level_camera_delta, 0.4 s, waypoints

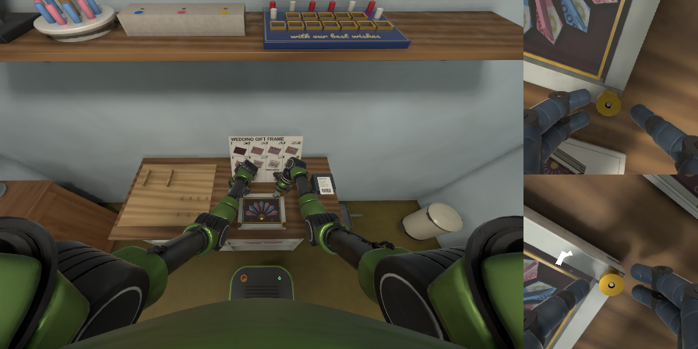R 117 917 440, 4 100 3, 79 -5 61, 39, tips 0 -29 146, 12 27 146, -12 27 147. L -123 914 441, 4 100 1, -97 4 -24, 38, tips 0 28 146, 12 -27 147, -12 -27 147. Base. Head 0 57. Camera 1786, 0 85 53, 100 0 0

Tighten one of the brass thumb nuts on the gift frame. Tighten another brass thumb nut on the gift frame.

R499504498500500500499t500501500i500500500m500501500 L501505496500500500499t500500500i500500500m500500500 B500500500
